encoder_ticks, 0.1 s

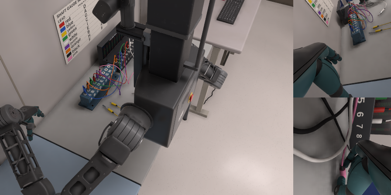R joints -44 25 30 122 -11 -45 -5, 309 -621 2, 0 -79 -62, 100 -1 1, 12, tips 17 28 106, 17 66 108, 7 43 74, -10 40 67. L joints 26 60 -9 117 95 -89 -33, 444 287 226, 0 0 -100, -34 94 0, 96, tips 15 12 123, 21 -106 124, 4 -106 125, -13 -107 122. Torso joints 381. Base. Camera -211 666 1148, 26 -60 -76, -90 -43 3
1553,2335,2392,3434,1928,1538,1986,12,17,28,106,17,66,108,7,43,74,-10,40,67,2348,2730,1947,3374,3125,1039,1673,96,15,12,123,21,-106,124,4,-106,125,-13,-107,122,381,0,0,2048

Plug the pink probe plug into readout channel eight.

1553,2334,2391,3433,1928,1538,1986,4,18,33,107,18,61,108,7,43,74,-10,40,67,2348,2730,1947,3374,3125,1039,1673,96,15,12,123,21,-106,124,4,-106,125,-13,-107,122,381,0,0,2048
